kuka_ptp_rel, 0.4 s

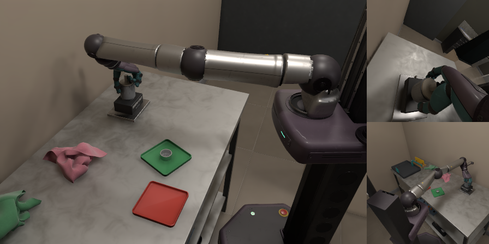R joints 10 89 -77 15 43 102 110, 650 -296 111, 0 0 -100, -75 -66 0, 66, tips 15 7 124, 24 87 126, 7 88 126, -10 40 66, -21 39 60. Torso joints 729. Base. Camera 483 784 766, -4 -79 -61, -100 4 2

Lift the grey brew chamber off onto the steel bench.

PTP_REL {A1 -0.58, A2 -0.05, A3 -0.07, A4 1.12, A5 -0.12, A6 -0.69, A7 -0.72}
GRIP(55.0)
SET_thumb({thumb_x -0.2, thumb_y 6.6, thumb_z 0.0})
SET_index({index_x 0.1, index_y -4.5, index_z 0.0})
SET_middle({middle_x 0.0, middle_y -5.2, middle_z -0.1})
